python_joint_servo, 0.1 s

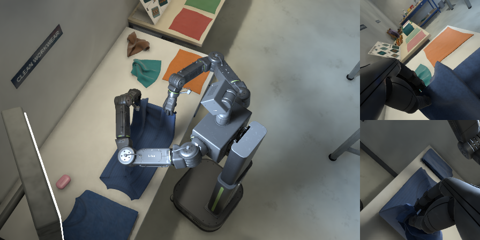R joints 78 33 -75 120 99 -68 -23, 354 20 1033, 0 0 -100, -29 96 0, 4, tips 13 30 105, 18 47 106, 3 45 106, -11 39 103, -24 41 92. L joints 71 41 -64 92 98 -61 -30, 558 79 1035, 6 -18 -98, -29 94 -19, 4, tips 13 -30 105, 17 -47 105, 4 -46 106, -10 -40 103, -24 -41 92. Torso joints 740. Base. Camera -251 745 2641, 29 -39 -87, -77 -64 3
right.servo_j([1.365, 0.570, -1.313, 2.090, 1.733, -1.181, -0.400])
right.gripper.move(0.004)
right.move_thumb(0.013, 0.030, 0.105)
right.move_index(0.018, 0.047, 0.106)
right.move_middle(0.003, 0.045, 0.106)
right.move_ring(-0.011, 0.039, 0.103)
right.move_little(-0.024, 0.041, 0.092)
left.servo_j([1.233, 0.710, -1.109, 1.605, 1.703, -1.057, -0.528])
left.gripper.move(0.004)
left.move_thumb(0.013, -0.030, 0.105)
left.move_index(0.017, -0.047, 0.105)
left.move_middle(0.004, -0.046, 0.106)
left.move_ring(-0.010, -0.040, 0.103)
left.move_little(-0.024, -0.041, 0.092)
torso.move(0.740)
base.move(0.000, 0.000, 0.000)

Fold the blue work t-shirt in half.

right.servo_j([1.380, 0.547, -1.310, 2.085, 1.737, -1.181, -0.379])
right.gripper.move(0.000)
right.move_thumb(0.013, 0.033, 0.104)
right.move_index(0.018, 0.045, 0.105)
right.move_middle(0.003, 0.043, 0.105)
right.move_ring(-0.011, 0.039, 0.102)
right.move_little(-0.023, 0.041, 0.092)
left.servo_j([1.235, 0.731, -1.097, 1.614, 1.723, -1.070, -0.535])
left.gripper.move(0.000)
left.move_thumb(0.012, -0.033, 0.104)
left.move_index(0.017, -0.044, 0.105)
left.move_middle(0.004, -0.044, 0.105)
left.move_ring(-0.010, -0.040, 0.102)
base.move(0.000, 0.000, -0.001)
